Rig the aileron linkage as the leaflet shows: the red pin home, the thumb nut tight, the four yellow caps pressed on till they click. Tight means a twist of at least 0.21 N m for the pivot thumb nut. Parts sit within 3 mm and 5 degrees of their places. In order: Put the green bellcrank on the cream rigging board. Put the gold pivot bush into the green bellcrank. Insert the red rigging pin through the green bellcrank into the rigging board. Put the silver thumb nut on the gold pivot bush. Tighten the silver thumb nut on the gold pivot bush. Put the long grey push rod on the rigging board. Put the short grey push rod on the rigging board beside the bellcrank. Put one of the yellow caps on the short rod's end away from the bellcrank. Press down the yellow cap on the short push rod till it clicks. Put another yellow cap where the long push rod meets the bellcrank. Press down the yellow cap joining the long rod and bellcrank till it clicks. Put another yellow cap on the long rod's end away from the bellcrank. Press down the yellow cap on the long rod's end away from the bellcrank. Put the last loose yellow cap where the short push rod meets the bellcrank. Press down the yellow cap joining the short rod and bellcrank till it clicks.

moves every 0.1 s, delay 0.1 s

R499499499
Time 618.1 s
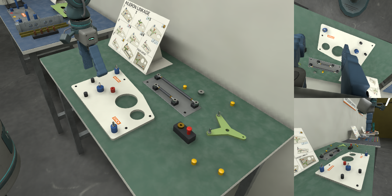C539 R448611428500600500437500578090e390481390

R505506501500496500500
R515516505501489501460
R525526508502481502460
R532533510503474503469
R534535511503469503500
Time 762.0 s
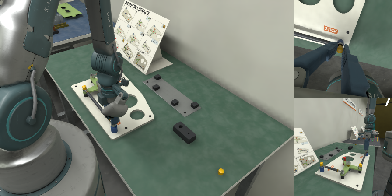C539 R469655403500600500558500419016e464497391

R499504498
R500505499
R500504499
R500502499
hold
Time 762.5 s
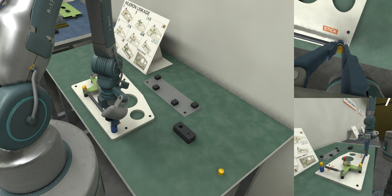C539 R469658403500600500558500419016e464499393

hold
hold
R499499499501500500515
R499499499501500500510
R500499498500500500500
hold
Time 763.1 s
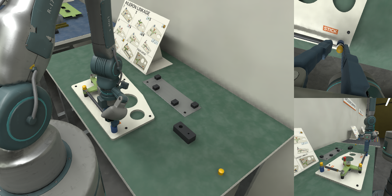C539 R469658403500600500558500419027e464499393

hold
hold
R500498498
R501497497
R501493497
R501486497
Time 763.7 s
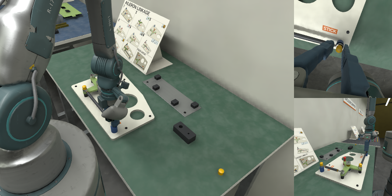C539 R470657403500600500558500419027e464498392

R499484500
R496488504
R493494506
R493499507
R495503504
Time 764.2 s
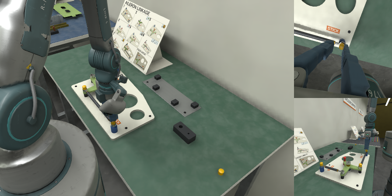C539 R467652405500600500558500419027e461494390

R498506501
R499507499
R500507498
R500507498
hold
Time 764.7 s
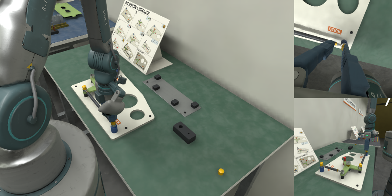C539 R467654406500600500558500419027e461496392

hold
hold
R502491497500502500500
R507477494500505500500
R522474486500510500500
R538481477500515500504
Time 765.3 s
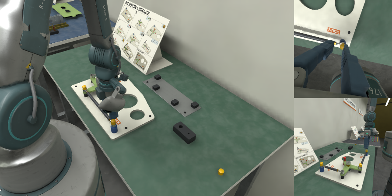C539 R471648403500600500552500414027e462490384

R548493474500518500500
R549501474500519500500
R547505475500520499500
R546505475500520499500
R545503475500520499500
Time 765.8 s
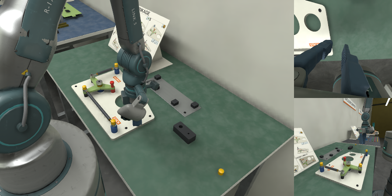C539 R498648390499600501517501401031e479491373

R545502474499520499500
R544503475499520499500
R543505475499520499500
R542506475500520499500
R543506475500520499500
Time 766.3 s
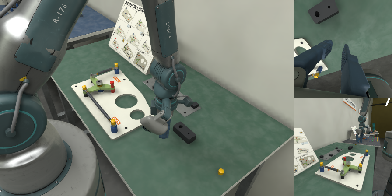C539 R521651377500600501481501402031e493495363

R544506476499520499500
R545507476499520499500
R547506476499520499500
R548505475500519499500
R547507475500518499500
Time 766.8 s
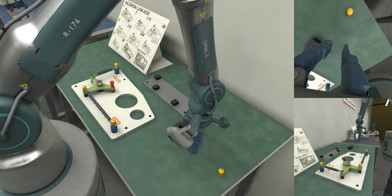C539 R546654365500600500448500415031e505503353

R544509477500515499500
R537512481499510499500
R528513485499505499500
R515513491
R505511496
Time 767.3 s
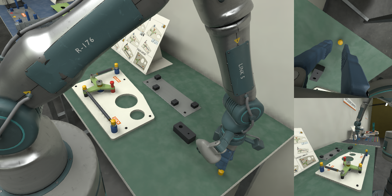C539 R561661357499600500437500422031e515513347

R499507500
hold
hold
hold
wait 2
R498498502
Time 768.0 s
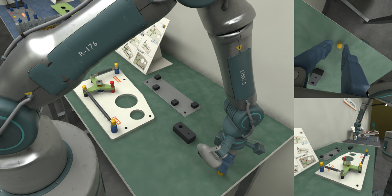C539 R561663357500600500437500422031e516514347

hold
hold
hold
R496508500
R494516500
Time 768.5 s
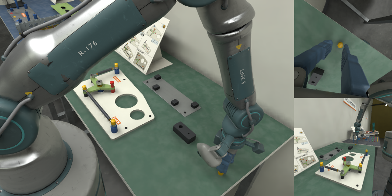C539 R560664357500600500437500422031e517515347

R495519501
R499515502
R500511502
R500507501
hold
